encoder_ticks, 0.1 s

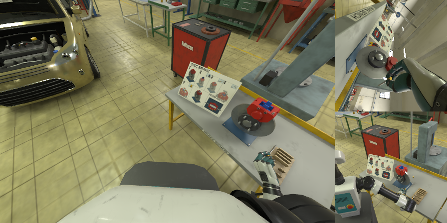R joints -51 53 82 -120 -62 104, 244 -513 899, 70 -72 -4, 70 67 24, 2, tips 16 39 124, 24 55 125, 6 57 126, -10 43 56, -22 42 51. Torso joints 415. Base. Camera 65 -2 1508, 59 3 -81, 5 -100 0
1468,2649,2977,681,1340,3226,2,16,39,124,24,55,125,6,57,126,-10,43,56,-22,42,51,415,0,0,2048

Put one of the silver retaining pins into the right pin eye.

1455,2653,3111,759,1360,3099,0,16,51,119,22,49,123,6,48,121,-10,43,56,-21,42,51,415,0,0,2048
